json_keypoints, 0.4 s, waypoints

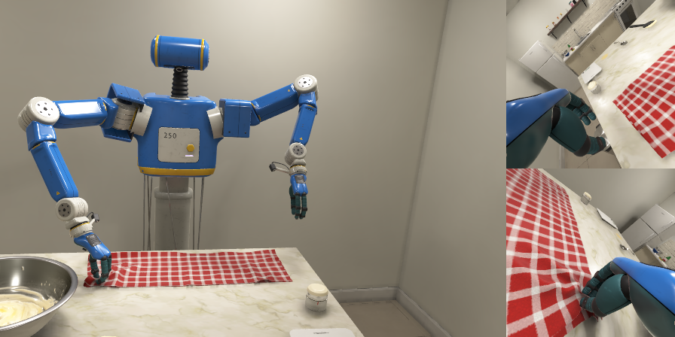R 540 -248 16, 0 0 -100, 71 70 0, 4, tips 15 37 124, 21 55 125, 4 56 125. L 414 401 173, 5 0 -100, -100 0 -5, 35, tips 15 -22 124, 21 -72 125, 4 -72 125. Base. Camera 1777 -112 672, -94 24 -23, 22 97 8
{"right": {"points": [539.9, -248.2, 135.9, 531.8, -256.5, 15.9, 548.9, -239.7, 16.0], "thumb": [14.6, 36.9, 123.9], "index": [20.7, 55.4, 125.1], "middle": [4.4, 56.3, 125.1]}, "left": {"points": [407.8, 400.8, 292.9, 386.6, 401.0, 171.6, 441.7, 400.8, 174.6], "thumb": [14.9, -21.6, 124.4], "index": [20.6, -71.7, 125.1], "middle": [4.3, -71.9, 125.1]}, "base": [0.0, 0.0, 0.000]}

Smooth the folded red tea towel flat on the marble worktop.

{"right": {"points": [537.5, -242.2, 133.3, 520.3, -258.9, 13.3, 554.6, -225.0, 13.3], "thumb": [15.4, 24.7, 124.5], "index": [21.6, 69.0, 125.7], "middle": [4.4, 68.7, 125.6]}, "left": {"points": [407.0, 400.3, 292.8, 386.7, 400.5, 171.3, 442.2, 400.4, 174.8], "thumb": [14.9, -20.9, 124.3], "index": [20.6, -71.6, 125.1], "middle": [3.5, -72.6, 125.3]}, "base": [-0.2, 0.5, 0.000]}
